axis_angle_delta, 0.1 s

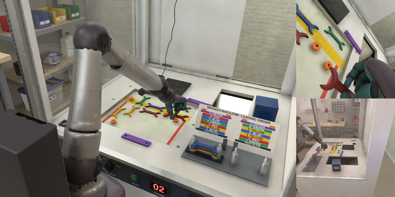R 579 -90 61, 4 -25 -97, 100 -1 5, 4, tips 18 33 106, 19 58 108, 7 45 63, -10 43 56, -22 42 51. Base. Camera -337 -417 693, 78 40 -49, 46 -89 1

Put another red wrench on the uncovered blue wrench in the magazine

position: -5.9 -2.3 1.9; rotation: 0.57 0.44 0.70 0.6; gripper: 0.0; thumb: 0.0 0.6 -0.4; index: 0.1 -0.8 -0.5; middle: 0.0 0.0 0.0; ring: 0.0 -0.1 0.0; little: 0.0 0.0 0.0
base: 0.0 0.0 0.0
